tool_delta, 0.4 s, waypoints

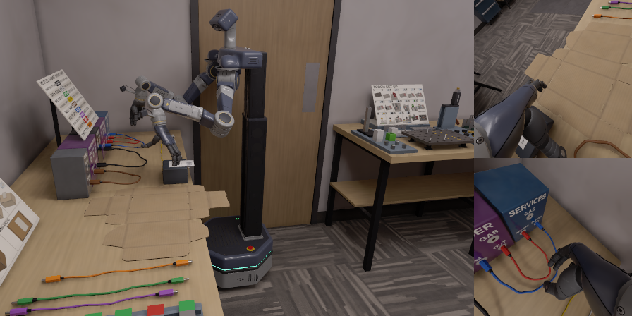R -578 524 1956, -1 92 -40, -47 35 81, 29, tips 15 25 125, 23 68 125, 6 69 126, -10 40 66, -22 39 59. L -326 524 1394, -39 92 -7, -87 -34 37, 96, tips 15 36 106, 21 -130 107, 4 -130 108, -13 -131 104, -31 -125 83. Base. Camera 667, 1 35 94, 100 -2 0

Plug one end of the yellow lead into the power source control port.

R500499500500500500499t500500500i500500500m500500500r500500499l500500500 L450489495507482544500t500500500i500500500m500500500r500500499l500500501 B500500500
